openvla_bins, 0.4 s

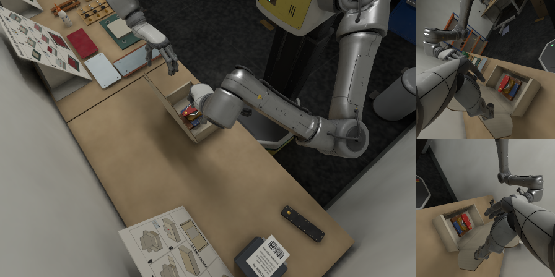R -167 -265 801, 0 70 72, 88 35 -34, 93, tips 10 -4 134, 25 106 136, 7 106 136, -11 107 131. L -29 -97 735, -25 35 90, 26 92 -29, 40, tips 13 -12 129, 16 -89 130, 7 -47 80, -11 -43 71. Base. Camera 1654, -5 -40 -91

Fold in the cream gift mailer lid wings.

128 129 127 127 128 126 230 128 128 128 128 128 128 128 128 128 128 128 128 131 132 118 126 123 141 98 128 128 128 128 128 128 128 128 128 128 128 128 128 128 128
